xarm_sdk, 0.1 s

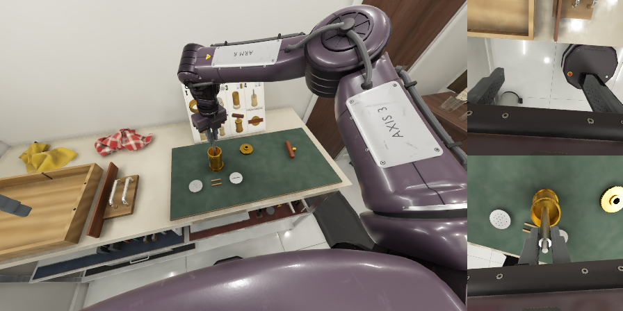R 568 -23 206, 1 0 -100, 43 -90 0, 15. L 341 472 292, 0 0 -100, 0 -100 0, 110. Base. Head -12 51. Camera 130 -13 633, 61 -13 -78, -21 -98 0
right.set_servo_cartesian([567.6, -23.0, 206.5, 179.9, -0.5, 25.7])
right.set_gripper_position(113)
left.set_servo_cartesian([341.2, 472.0, 292.1, 179.8, 0.1, 0.1])
left.set_gripper_position(850)
base.move(0.0, 0.0, 0.0)
head.move(-11.9, 51.0)

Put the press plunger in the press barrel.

right.set_servo_cartesian([567.1, -22.4, 179.7, 180.0, -0.5, 25.7])
right.set_gripper_position(76)
left.set_servo_cartesian([341.2, 472.5, 291.9, 179.9, 0.1, 0.1])
base.move(-0.1, -0.2, 0.0)
head.move(-11.7, 50.9)
